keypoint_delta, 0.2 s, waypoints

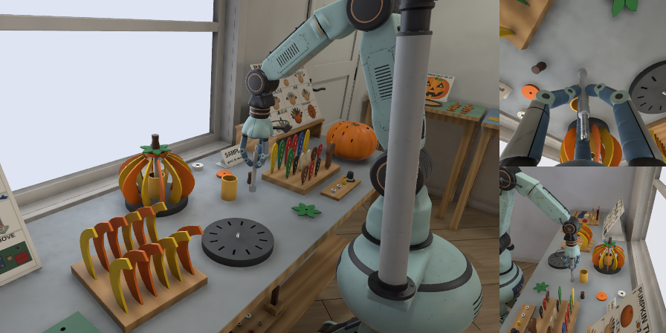R 49 433 1035, 0 100 1, -40 1 -92, 9, tips 0 -11 146, 11 6 147, -11 6 146. Base. Camera 564, 3 40 92, 100 -8 0

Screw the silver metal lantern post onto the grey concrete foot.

R494494449489500494510500507t500510495i487491492m513493492 B500500500
